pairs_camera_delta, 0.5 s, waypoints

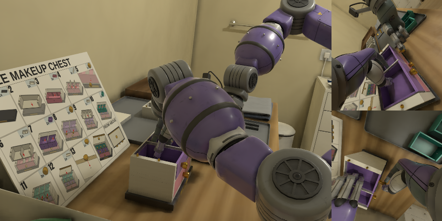R 82 100 796, -54 54 -65, 5 79 61, 2, tips 15 35 124, 16 58 125, 7 45 63, -11 43 56. L -11 91 778, -33 87 37, -29 28 -91, 30, tips 15 -24 124, 21 -69 125, 4 -69 125, -13 -70 122. Base. Camera 426, 9 -94 -32

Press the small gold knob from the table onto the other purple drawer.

R: position x=-3 y=-4 z=+3 grip=-2 thumb thumb_x=+1 thumb_y=+12 thumb_z=-4 index index_x=+2 index_y=-13 index_z=-4 middle middle_x=+0 middle_y=+0 middle_z=+0 ring ring_x=+0 ring_y=+0 ring_z=+0 | L: position x=+0 y=+0 z=+0 thumb thumb_x=+0 thumb_y=+0 thumb_z=+0 index index_x=+0 index_y=+0 index_z=+0 middle middle_x=+0 middle_y=+0 middle_z=+0 ring ring_x=+0 ring_y=+0 ring_z=+0 | base forward=+0 left=+0 turn_left=+0.0
